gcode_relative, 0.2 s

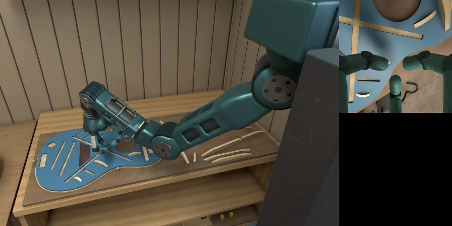R 417 375 83, -9 -23 -97, -86 -48 19, 24, tips 0 -20 137, 18 10 137, -18 10 136. Base. Camera -330 361 665, 82 -24 -52, -28 -96 0

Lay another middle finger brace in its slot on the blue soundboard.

G91 G1 X23.7 Y-56.4 Z15.3 A-4.8 B0.2 C-9.7 S24.7
